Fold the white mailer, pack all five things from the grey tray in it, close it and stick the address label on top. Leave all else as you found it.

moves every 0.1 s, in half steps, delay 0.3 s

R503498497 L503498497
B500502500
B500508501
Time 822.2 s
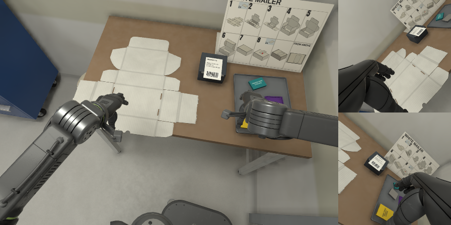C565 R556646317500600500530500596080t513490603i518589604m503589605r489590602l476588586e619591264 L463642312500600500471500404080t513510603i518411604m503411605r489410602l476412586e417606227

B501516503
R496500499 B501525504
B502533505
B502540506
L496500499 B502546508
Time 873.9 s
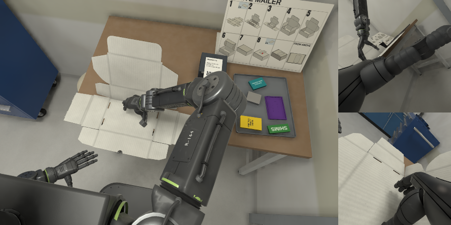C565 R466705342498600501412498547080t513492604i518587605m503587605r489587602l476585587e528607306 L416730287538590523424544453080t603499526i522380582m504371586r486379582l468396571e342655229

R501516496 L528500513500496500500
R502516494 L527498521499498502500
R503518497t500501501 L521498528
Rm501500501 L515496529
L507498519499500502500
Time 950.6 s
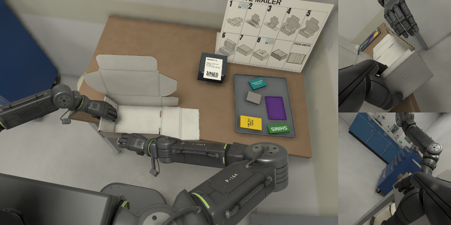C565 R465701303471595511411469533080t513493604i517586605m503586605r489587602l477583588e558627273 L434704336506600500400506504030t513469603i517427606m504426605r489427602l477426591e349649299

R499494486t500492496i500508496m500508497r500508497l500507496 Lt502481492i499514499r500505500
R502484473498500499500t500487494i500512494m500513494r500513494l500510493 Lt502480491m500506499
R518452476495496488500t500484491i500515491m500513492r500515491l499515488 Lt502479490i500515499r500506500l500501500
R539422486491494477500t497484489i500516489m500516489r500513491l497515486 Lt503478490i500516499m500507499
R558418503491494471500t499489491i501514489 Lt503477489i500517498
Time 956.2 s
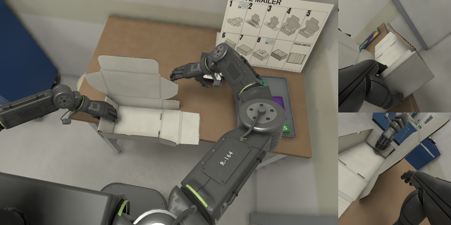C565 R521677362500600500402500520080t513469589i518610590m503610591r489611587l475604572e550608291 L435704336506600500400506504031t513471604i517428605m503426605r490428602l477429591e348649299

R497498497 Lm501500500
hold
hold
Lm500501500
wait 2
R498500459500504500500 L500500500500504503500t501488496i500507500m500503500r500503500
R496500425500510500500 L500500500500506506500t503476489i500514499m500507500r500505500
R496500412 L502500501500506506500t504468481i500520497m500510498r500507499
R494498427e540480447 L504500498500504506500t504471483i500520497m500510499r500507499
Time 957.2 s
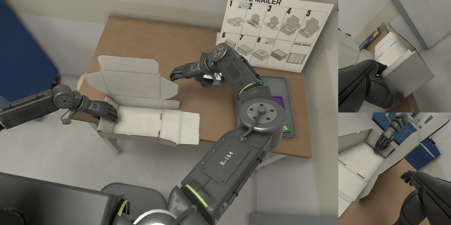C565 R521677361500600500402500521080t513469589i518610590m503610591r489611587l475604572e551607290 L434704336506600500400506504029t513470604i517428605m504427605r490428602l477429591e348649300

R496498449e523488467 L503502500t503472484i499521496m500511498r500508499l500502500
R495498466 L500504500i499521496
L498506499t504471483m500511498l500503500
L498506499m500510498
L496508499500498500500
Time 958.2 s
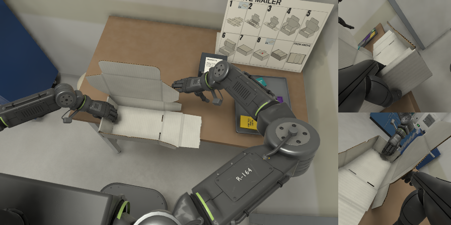C565 R520677346500600500403500525080t513469589i517610590m503610591r489611587l475604572e560604278 L435705336504600500400504508020t513464602i517432605m504431605r490431601l477432591e350649301

L493504502498498499500
Ri501501500
R497498497 L493500502t504473484r500508499l500502501
L494498500
L494498500
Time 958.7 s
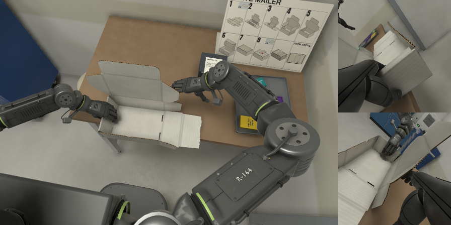C565 R520677346500600500403500525080t513469589i518610589m503610591r489611587l475604572e560604278 L435705336506600500400506508020t513464602i517432605m504431605r490430601l477431591e349649300

hold
hold
hold
hold
Ri501500501
hold
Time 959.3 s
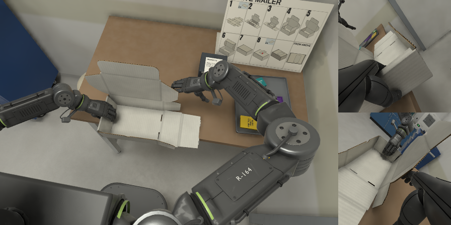C565 R520677346500600500403500525080t513469589i518611589m503610591r489611587l475604571e560604277 L434705337506600500400506507020t513464602i517433605m504431605r489431601l477432592e349649300

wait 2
R508500515500502500500i500499500 L498502499
R522502530500504500500 L498504499
R551512533500506500500
R574524524501506498500 L498504499
R584550509501506498500e491534511 Lt504474485l501500500
R574572500501506498500
R551600493
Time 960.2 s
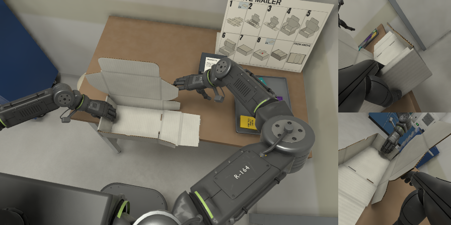C565 R525678350499600499404500527080t513469589i518610590m503610591r489611587l475604571e559606280 L434705337506600500400506507020t513464602i517432605m503431605r489431601l477432592e349649300

R525620490501504498500
R496628483
R472620481
R444586486
R428548488
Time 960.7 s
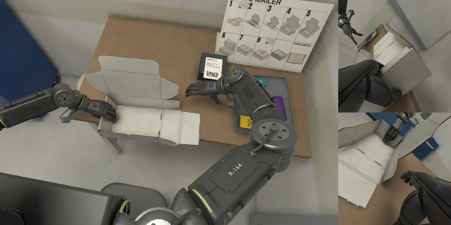C565 R537696351499600500405499530080t513469589i518610590m503610591r489611587l475604571e555619282 L434705337506600500400506507019t513464602i517433605m503431605r489432601l478432592e349648300

R438518471501502498500
R459504446500504500500
R475496428500504500500i498501499 Lt502474486i500520496r501506500l499500500
R474492423500506500500m503501500
R463492426500506500500m503501500e534470458
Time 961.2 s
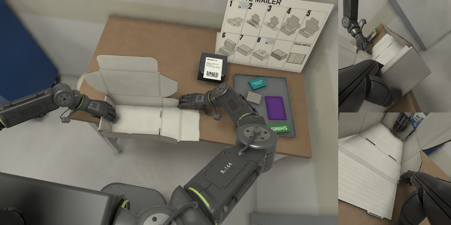C565 R527710347500600500405500531080t513469589i519610590m501610591r489611587l475604571e554624280 L433705337506600500400506507019t515464602i517433605m503432604r489434601l478432592e349648300

R448494434500506500500
R432494450500506500500
R423494463500506500500i497499501m504501499
R417498476500512500500i496498502 Lt501475486i500519496r500507499l500501500
R417504486500518500500i496497502m505502499
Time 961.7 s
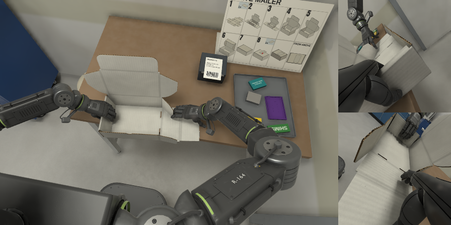C565 R520709332500600500407500536080t513469589i520612588m501610591r489611587l475604571e561618272 L434705337506600500400506507019t514464603i517433605m503432604r490433602l477432592e349648300

R415510501500524500500
R419512512500528500500i500499500e450466583
R436508522500522500500e448468579
R458504522500514503500i501501500m500500499e459478557
R479500516i501501500m498499500e474490533
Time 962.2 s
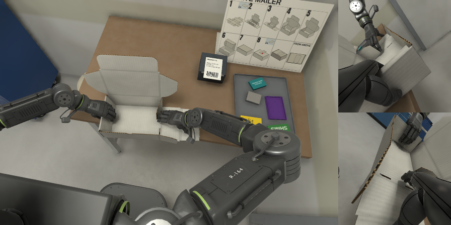C565 R503710329501600500412500547080t513469589i516609590m506611591r489611587l475604571e557613281 L434705337506600500400506507018t514464603i517433605m503433604r489433602l477433592e349648300

R491500508500504500500e490496512
Rm498500501e497500503
R498498499e500502500
Rm499500500r500501500e501502498
Re501500498
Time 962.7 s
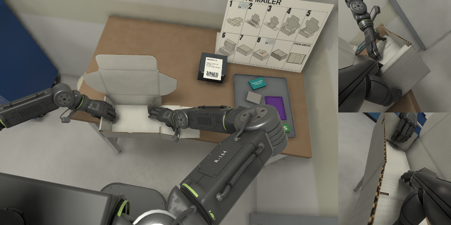C565 R496711332500600500416500554080t513469589i518610590m504611590r489610588l474605571e551610289 L434705337506600500400506507018t514464603i517433605m503433604r489434602l477433592e349649300

Re500502500
Re500504497
Rr500501499e500506497
Re500502500 Lt500475486m501508498r501506499l500501500
Re500504500
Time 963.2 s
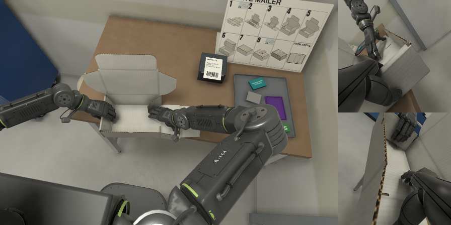C565 R496711332500600500416500555080t513469589i518610590m503611591r489611588l474605571e551610289 L434705337506600500400506507018t514464603i517433605m503433604r489434602l477433592e349649300

Rr500502499e500504500
Re500500500
Re500502500
Re500502500
Re500502500
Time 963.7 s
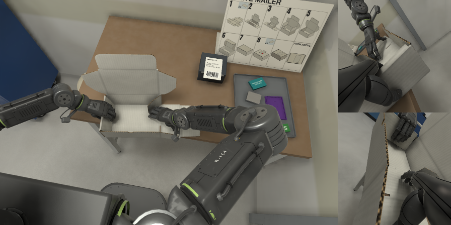C565 R496711332500600500416500555080t513469589i518610590m503611591r490611588l474605570e551610289 L433705337506600500400506506018t514464603i517433605m504433604r490435602l477434592e349648300

Rr501500499e500502500
Re500502500
R504492498500496500500t500505505i500493505m500494505r500493505l502495506e514514480
R515480497500490500500t500510509i500487509m500489509r499488509l502490510e532524456
R522456495503482500500t500511508i500487509m500488509r499489509l502489510e545520438
R518428494505476497500t500508505i500489508m500487508r500489508l500489509e544504440
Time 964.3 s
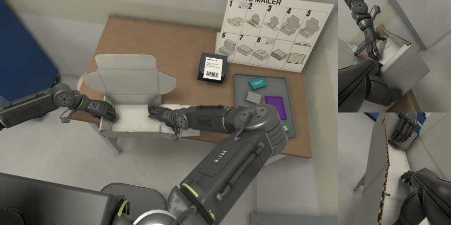C565 R496711332500600500416500554080t513469589i518610590m503611591r490611588l474605571e551611289 L433705337506600500400506506018t514464603i517433605m504433604r490435602l477434592e349649300

R508408497510472495500i500489506m500487506r500488507l500490507e537478450
R499396502516470493500t500503502i500493504m500489504r500488504l500495504e527462465 Lt499475486
R489404506519468493500t500504503i500494503m500496502r500494502l500497502e517458480
R478418513522468493500t500506504m500498501r500497500
R470446519519468493500t500507503i500497501m500499500r500499500l500498501
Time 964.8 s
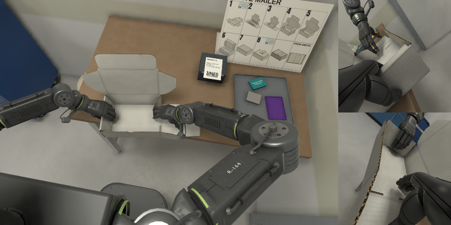C565 R499699332502600504409500542080t513482599i518591603m503590604r489592601l476588586e560609278 L433705337506600500400506506018t514464603i517433605m504433604r490435602l477434592e349648300

R468474525517472496500i500501500
R475506520513478498500t500512503i500496501m500497500
R484530513t500503501i500499500m500499500
R496548505
R500556500m500501500
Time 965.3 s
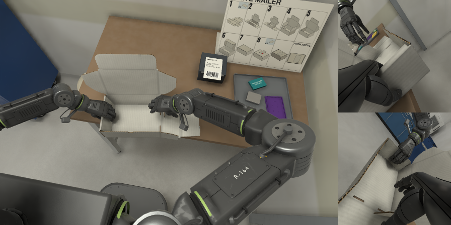C565 R494686336504598518402500521080t513490603i518588605m503586605r489587602l477585587e559606279 L433705337506600500400506506018t514464603i517433605m504433604r490435602l477434592e349649300

R501548498500500500500
R501530498
hold
hold
hold
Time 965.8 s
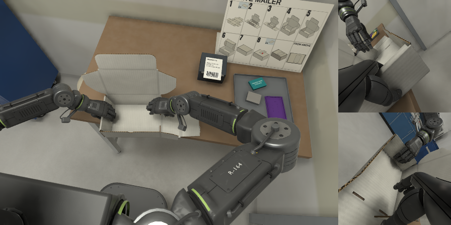C565 R494696338503598520402500517079t513493604i518583606m503586605r489587602l476585587e557613281 L433705337506600500400506506018t514464603i517433605m504433604r490435602l477434592e349648300

R497502513501492498500
R495504527501486498500
R491506538501480498500
R490506539500480500500
R492504528502486501500
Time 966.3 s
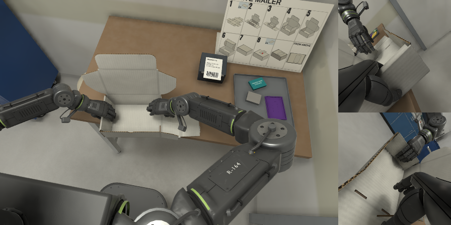C565 R493697340503598521401500514079t513492604i518583606m503586605r489587602l476585587e556614282 L433705337506600500400506506018t514464603i517433605m504433604r490435602l477434592e349649300

R495500515502492501500
hold
hold
hold
hold
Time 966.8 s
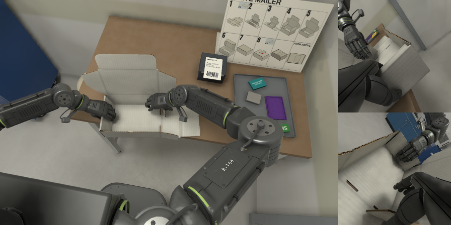C565 R492698345501598521400500504079t513492604i518583606m503586605r489587602l476585587e553618285 L433705337506600500400506506018t514464603i517433605m504433604r490435602l477434592e349648300

hold
R501500498
R503500500
hold
R501500498
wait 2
Rt500507500i500500499m500495500r500494500
Ri500500499
Rt500506500i500501499m500495500r500494500
Rt500506500m500495500r500494500
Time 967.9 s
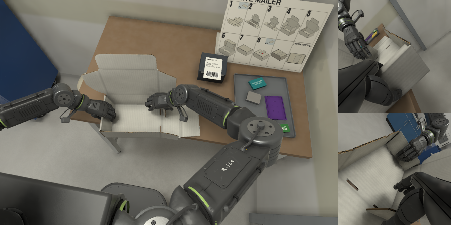C565 R492698345501598521400500504079t513492604i518583606m503586605r489586602l476585587e553619285 L433705337506600500400506506018t514464603i517433605m504433604r490435602l477434592e349648300

Rt500506500i500503498m500495500r500494500
Rt500506500i500504498m500495500r500494500l500502499
Rt500506500i500508498m500495500r500495500l500504498 Lt498475486i501519496r501506498
Rt500506500m500495500r500495500
Rt500505500m500495500r500495500
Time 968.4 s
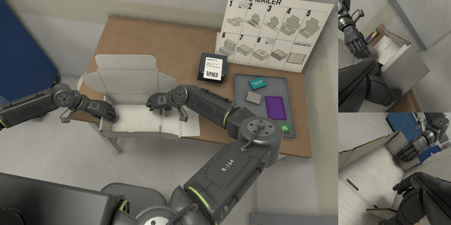C565 R492698345501598521400500504062t513504604i517579607m503577605r490576602l476585587e553619285 L433705337506600500400506506018t514464603i517433605m504433604r490435602l477434592e349648300

Rt500505500m500495500r500495500
Rt500504500m500495500r500495500
Rm500495500r500495500
Rt499503500m500495500r500495500
Rm500495500r500495500
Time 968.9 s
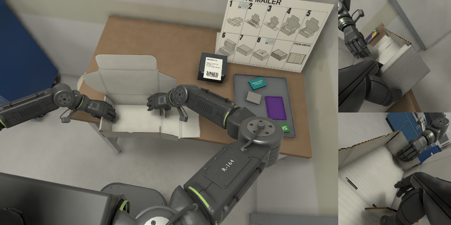C565 R492698345501598521400500504054t513512604i517587605m504569605r490568602l476589585e553619285 L433705337506600500400506506017t514463603i518433605m504433604r490435601l477434592e349649300

Rt500502500m500495500r500495500
Rt500502500m500495500r500495500
Rt500502500m500495500r500496500
Rt500502500m500495500r500496500
Rt500502500m500495500r500496500
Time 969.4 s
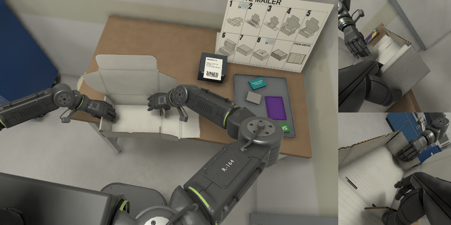C565 R492698345501598521400500504047t512515604i517587605m504561605r490560602l476589585e553619285 L433705337506600500400506506017t513464603i518433605m504433604r490435601l477434592e349649300

Rt500502500m500495500r500496500
Rt500503500m500495500r500496500
Rm500495500r500496500
Rt500503500m500495500r500496500
Rt500503500m500495500r500495500
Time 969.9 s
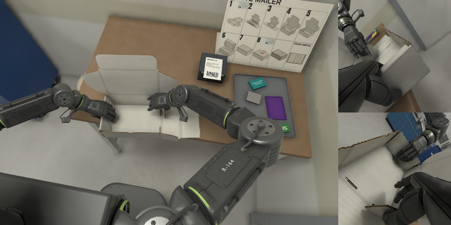C565 R492698345501598521400500504040t513517604i517587605m504553605r490553602l476589585e553619285 L433705337506600500400506506017t513464603i518433605m504433604r490435601l477434592e349649300

Rt500503500m500495500r500495500
Rt500503500m500495500r500495500
Rt500503500m500495500r500495500
Rt500503500
Rt500504500
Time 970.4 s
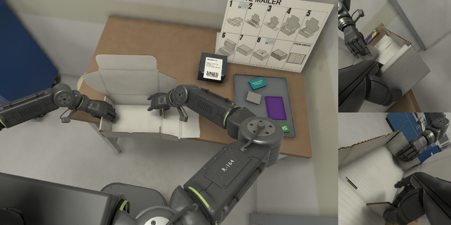C565 R492698345501598521400500504033t513521605i517587605m504546606r490546602l476589585e553619285 L433705337506600500400506506017t513463603i518433605m504433604r490435601l477434592e349649300

hold
Rt500503500
Rt500504500
Rt500504500
Rt500502499i500498500m500499499r499509501l500499501
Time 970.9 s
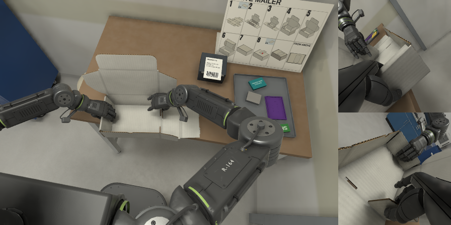C565 R492698345501598521400500504026t513525605i517587605m504541606r490542602l476589585e553619285 L433705337506600500400506506017t513463603i518433605m504433604r490435601l477434592e349649300

Rt501509496i500494501m500497498r500517500
Rt501516493i500491502m500494497
Rt501517493i500491502
Rt501514495m501492496r500502500
Rt501512496m501490495
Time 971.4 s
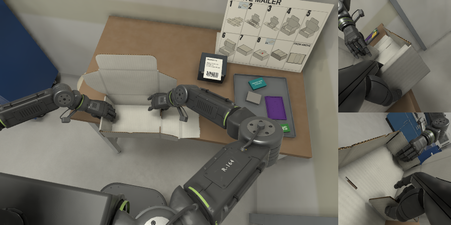C565 R492698345501598521400500504020t513530603i517583606m503542605r489554602l476588586e553619285 L433705337506600500400506506017t513464603i518433605m504433604r490435601l477434592e349649300

Rt501510496i500498500m501489494
Rt500511496m502488494
Rr500499500
hold
hold
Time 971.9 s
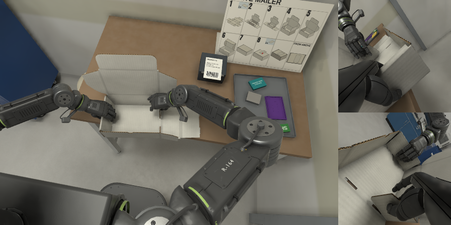C565 R492698345501598521400500504013t513533603i517574607m501543606r489559602l476588586e553619285 L434705337506600500400506506017t513463602i518433605m504433604r490435601l477434592e349649300

R501500490503506497500e504488498 L501502498500504500500t499487494i500510499m500504499r500503500
R500502479504510498500e508480497 L500502500502506501500t501500500i500501500m500501500r500501500
R499504470507514498500 L500502500502508501500t500501500i500499500m500499500r500499500l500499500
R498506469508514499500m501487493 L500504500500508503500t499501500i500499500m500499500r500499500l500498500
R499506467507514498500 L502502501500508503500t499501500i500499500m500498500r500498500l500497500
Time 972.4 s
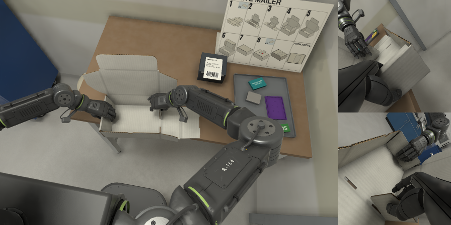C565 R492698344502597523400501506013t513533603i517574607m504543606r489558602l476588586e553617285 L434705337506600500400506508019t514465603i518432605m504432604r490434601l477434592e349648300

R499506467507514498500e509482492 L500502503500508503500t500501500i500498500m500498500r500498500l500497500
R500508466506516500500e512490486 L500500503500508503500t500515501i500492500m500492501r500492500l500494500
R497506466507514501500i500499500m503486492r500499500e510494488 L500500503500508500500t500523501i500492500m500491501r500491500l500496500
R498504475504510501500 L502498501500506500500t499519501i500495500m499492500r500492501l500498500
R497500485 Li499500500l500501500
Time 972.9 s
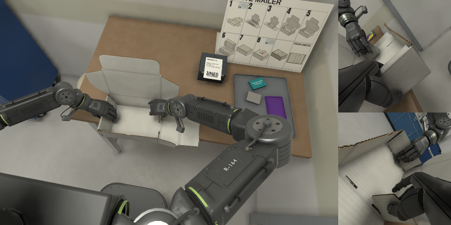C565 R492699338506596528401501517012t512533603i517574607m501543606r489558602l476588586e556612283 L434706338504600500401504513031t513471604i518427605m504427605r490428601l477428592e351649302

Li500501500m500501500r500501500
Li500502500m500504500r500505500
Lm500505500r500506500l500501500
Lm500505500r500505500
Lr500504500
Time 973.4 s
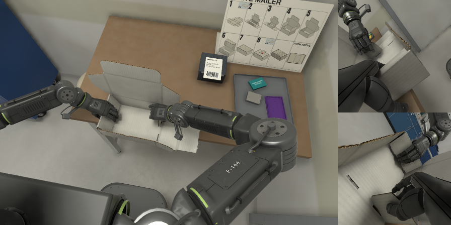C565 R492699335506595529402500521012t514533603i517573607m504542606r489557602l476588586e557612281 L434705338504600500401504516055t512489605i518423605m503421605r490422602l477426592e351649302

Li500502500m500503500r500504500
Li500503500r500504500l500501500
Li500504500m500502500l500502500
Li500504500m500502500
Li500504500
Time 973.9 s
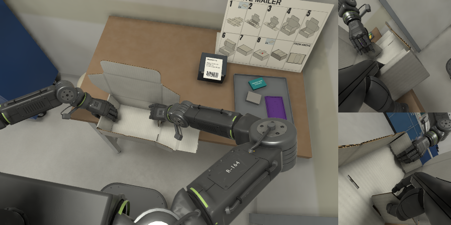C565 R492699335506595529402500521012t514533603i517573607m504542606r489557602l476588586e557612281 L434705338504600500401504516051t512489605i518425605m503426605r490427602l477428592e351649302

Lm500501500
Rt499510496 Li500503500m500499500
Rt500513495i500498501m501485491l500499500 Lt500499500i500501500m500502500l500502500
R500498497t502525487i500490500m501482488l500499501 L502500501500502500500t500496500m500505500r500501500l500504500
Rt502528485i500487500m502481487 L505502507500504500500i499500500r500500501l500504500
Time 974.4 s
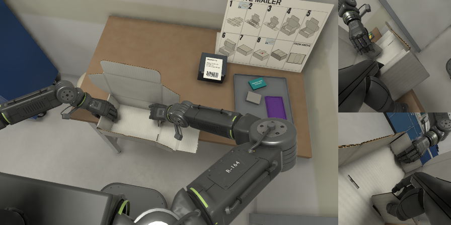C565 R492699335506595529402500521012t514533603i517573607m504542606r489557602l476588586e557612281 L434705338504600500401504516049t512489605i518429605m503427605r490428602l477429592e351649302

R500496497t502526485l500501499 L506502508500506500500t500496500i500499500m501500500r500499500l500499500
Rt501529486i500489497m503477485r500497500l500499500 L508502507t500496500i500499500m500499500
Ri500491496m503476484r500492500l500501500 Lt500496500
Rt500526487i500494496m504475483r500491500l500502499 L503500500t500496500
Rt500527486m504473481r500493500 L500498500t500496500
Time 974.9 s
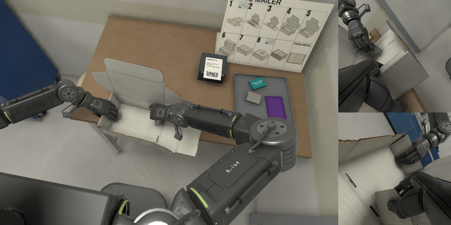C565 R492699335506595529402500520000t515540601i517558607m503544607r489556602l476587586e557612281 L435706339504600499402504519043t512485605i517429605m504429605r490428602l477430592e353649303

L498496499t500496500
L498494499500500497500t500496500
Rt499526484m504472480 L497492497t500496500
Lt500496500
Lt500496500
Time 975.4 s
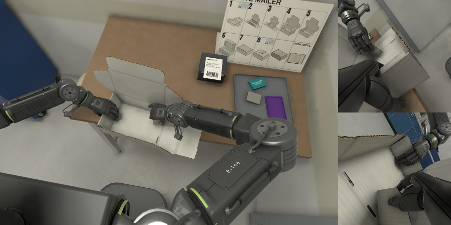C565 R492699335506595529402500520000t515544603i517558604m502545608r489547602l476589585e557612281 L435706340504600499402504519037t513479605i517429605m503428605r490427602l477429592e353649304

Rt497525484m504472478
Lt500496500
Lt500496500
L498498499t500496500
Rt496524485m504471478 Lt500496500
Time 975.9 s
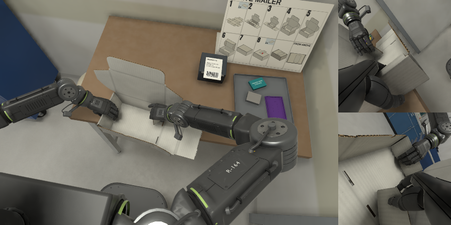C565 R492699335506595529402500520000t515544603i517558604m502545608r489546602l476589585e557612281 L435705339505600499402505519032t513473605i517429605m503428605r490427602l477429592e353649304

Lt500496500
Lt500495500
Lt500495500
Lt500493497i500505500m500503500r500501500
L499500502500502500500t502479489i500513499m500507499r500503500
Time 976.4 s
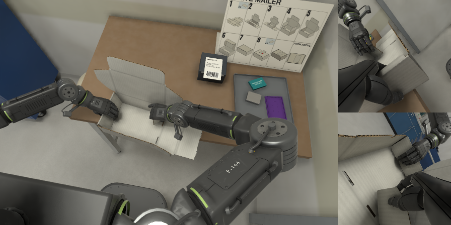C565 R492699335506595529402500520000t515544603i517558604m502545608r489546602l476589585e557612281 L435705339505600499402505519026t513467605i517429605m503428605r490427602l477429592e353649304

L499500504500504497500t505468479i500520497m500512498r500505500l500503500
L500500506500506497500t505468477i500518496m500511497r500506500l500504501
Lt505467478i499514497m500509498r500506500l500506501
L502498504t504467479i499509498r500506499
Rt495525484 Lr500505499
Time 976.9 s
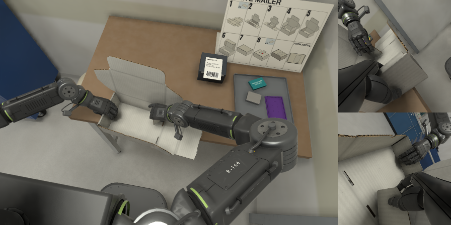C565 R492699335506595529402500521000t515544603i517558604m502545608r489546602l476589585e557612281 L435705340504600500403504522007t514460602i518442604m503439604r490432602l477429591e354649304

L502498501t504468478r500505499
Li500509497r500504500l500504500
Lr500504500
Ll500504500
Ll500505500
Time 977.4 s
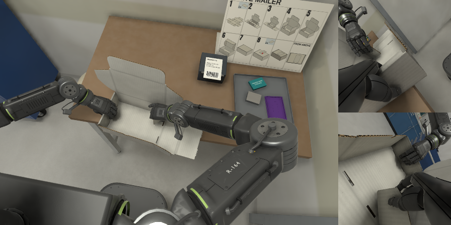C565 R492699335506595529402500521000t515544603i517558604m502545608r489546602l476589585e557611281 L435705340503600500403503525005t514459603i517443604m503441603r490440601l477432592e354649305

Li500508498r500501500
Lt503468478l499505500
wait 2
Rt494522486i501497500m503476483 L504506501495502493500t503471482i500507498l500501501
Rt492516491i501501501m503477485 L507514504497510492500t501477487i500503499m501501500
Rt492513493i501503501m503479487 L507520504t500481490i500501500m501499500r500501500
Rt493511494i501504500m503481488 L506524502495504493500t499484492i500499500m500498500r501500500l500501500
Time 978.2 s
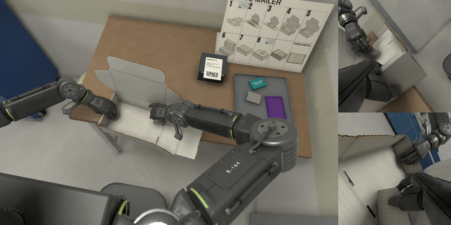C565 R492699335506595529402500521000t515544603i517558605m502545608r489546602l476589585e557612281 L435705340504600500403503525005t514459603i517443604m503441603r489440602l477436591e354649305

Rt494510495i501503500m503482489 L504526501t501483492i500502500m500498501r500499500
Rt495509495i500503500m503482490 L504530501t501484493i500502500m500498501
Rt496507497m503483491 L502532501t501485493i500501500
Ri499502500 L500534500t500485493m500499500
Rt496507497m503484491 L498532499t500486493r500501500
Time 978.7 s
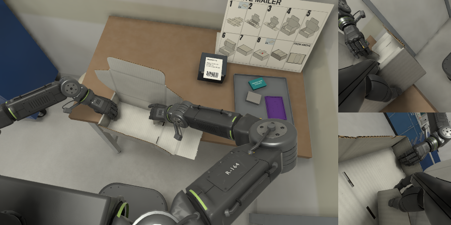C565 R492699335506595529402500521000t513542603i518563605m502544608r489546602l476589585e557612281 L436706341507600500405506531008t514461604i518442605m504439604r490440602l477435592e357650305

Rm502485491l500501500 Li500499500m500499500
Ri500501500 Lt500486494
Lr500499500
Rl500498501
Lt501486494
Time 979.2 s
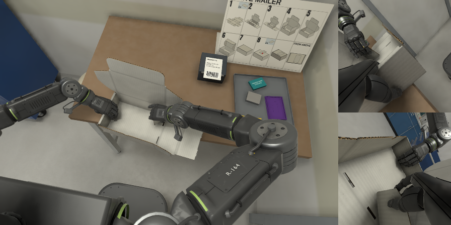C565 R492699334506595530402500521001t514540604i517565605m503544608r489546602l476590585e557612281 L436707341507600501405507531010t514462604i518442605m504437604r490440602l477435592e357650305

Rm502486492l500499501
Rl500498501 Lr500501500
hold
Rt496507497i500501500m504484491l500501500
Rm504485491l500504498
